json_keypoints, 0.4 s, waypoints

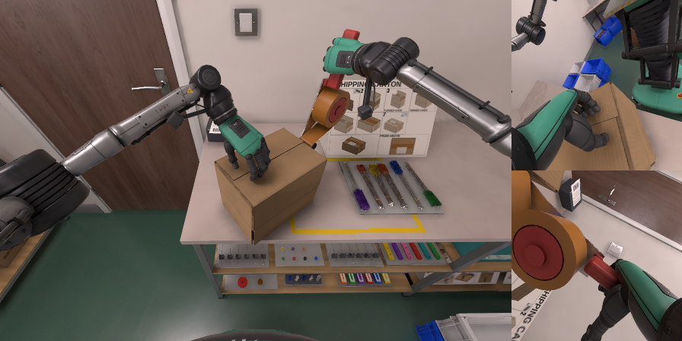R 712 -241 1208, 86 -43 -28, 43 90 -8, 49, tips 6 -25 116, 20 40 67, 5 38 66, -8 32 62, -19 31 89. L 464 28 1039, 6 -3 -100, 62 78 2, 44, tips 15 -17 125, 21 -76 126, 4 -76 125, -13 -77 121, -28 -79 109. Base. Head 0 45. Camera 91 -1 1429, 69 0 -72, 0 -100 0
{"right": {"points": [608.8, -189.3, 1241.1, 697.1, -272.2, 1210.4, 726.7, -209.7, 1205.2], "thumb": [6.0, -25.1, 116.2], "index": [19.7, 40.4, 66.6], "middle": [5.4, 37.9, 66.4], "ring": [-8.3, 32.3, 62.2], "little": [-19.3, 31.5, 89.4]}, "left": {"points": [457.0, 31.4, 1159.0, 484.4, 52.8, 1039.8, 444.4, 2.8, 1038.8], "thumb": [15.1, -17.2, 124.8], "index": [20.8, -76.3, 125.6], "middle": [4.1, -76.2, 124.9], "ring": [-12.6, -77.0, 121.2], "little": [-27.8, -78.9, 109.3]}, "base": [0.0, 0.0, 0.000], "head": [0.000, 0.786]}

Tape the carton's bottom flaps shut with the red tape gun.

{"right": {"points": [606.2, -184.0, 1246.8, 692.7, -267.6, 1212.3, 723.6, -203.5, 1207.9], "thumb": [6.9, -25.9, 116.0], "index": [20.1, 43.3, 59.5], "middle": [5.5, 38.5, 64.7], "ring": [-8.3, 33.8, 58.6], "little": [-18.3, 31.9, 89.4]}, "left": {"points": [457.1, 31.3, 1153.5, 486.0, 54.4, 1034.4, 443.7, 1.2, 1033.2], "thumb": [15.1, -16.2, 123.8], "index": [21.1, -80.4, 125.7], "middle": [4.2, -75.8, 124.9], "ring": [-12.6, -77.1, 121.2], "little": [-27.7, -79.0, 109.3]}}
